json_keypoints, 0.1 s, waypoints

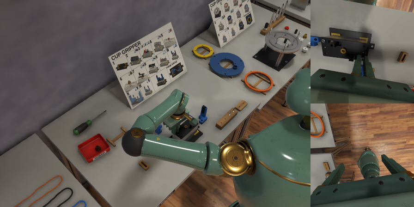R 330 -360 233, 0 0 -100, -77 -64 0, 110. L 388 318 98, 0 0 -100, -42 91 0, 8. Base. Camera -325 598 1184, 62 -17 -76, -26 -97 0
{"right": {"points": [330.0, -359.7, 352.7, 379.4, -317.7, 232.6, 279.9, -401.4, 232.7]}, "left": {"points": [387.6, 317.5, 218.2, 381.8, 330.2, 98.2, 393.7, 304.8, 98.2]}, "base": [0.0, 0.0, 0.000]}

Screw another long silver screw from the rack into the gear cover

{"right": {"points": [330.9, -360.2, 352.4, 380.0, -318.1, 232.1, 280.5, -401.8, 232.6]}, "left": {"points": [387.7, 317.3, 218.2, 376.6, 335.2, 98.2, 398.8, 299.4, 98.2]}, "base": [-0.1, 0.2, 0.001]}
